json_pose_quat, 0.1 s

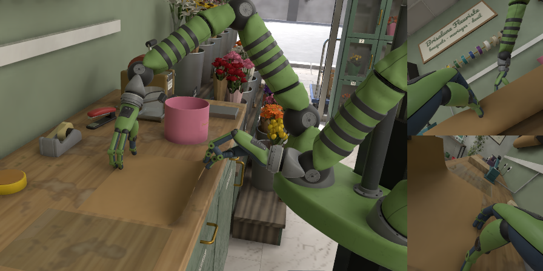R 627 -367 914, 3 -2 -100, 76 64 1, 86, tips 15 -10 143, 23 91 144, 6 91 144. L 523 -101 997, 57 -62 -54, -37 40 -84, 0, tips 16 -29 146, 15 -43 144, 6 -36 77. Camera 1045 641 1426, -52 -77 -37, -84 54 6
{"right": {"position": [0.627, -0.367, 0.914], "rotation": [0.018, 0.422, 0.907, -0.002], "gripper": 0.086, "thumb": [0.015, -0.010, 0.143], "index": [0.023, 0.091, 0.144], "middle": [0.006, 0.091, 0.144]}, "left": {"position": [0.523, -0.101, 0.997], "rotation": [0.174, -0.320, 0.818, -0.444], "gripper": 0.000, "thumb": [0.016, -0.029, 0.146], "index": [0.015, -0.043, 0.144], "middle": [0.006, -0.036, 0.077]}}

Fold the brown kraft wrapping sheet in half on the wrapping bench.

{"right": {"position": [0.622, -0.362, 0.912], "rotation": [0.016, 0.420, 0.907, -0.003], "gripper": 0.085, "index": [0.023, 0.090, 0.144], "middle": [0.007, 0.091, 0.144]}, "left": {"position": [0.544, -0.121, 1.049], "rotation": [0.137, -0.322, 0.860, -0.372], "thumb": [0.015, -0.042, 0.145], "index": [0.017, -0.030, 0.137], "middle": [0.007, -0.035, 0.073]}}
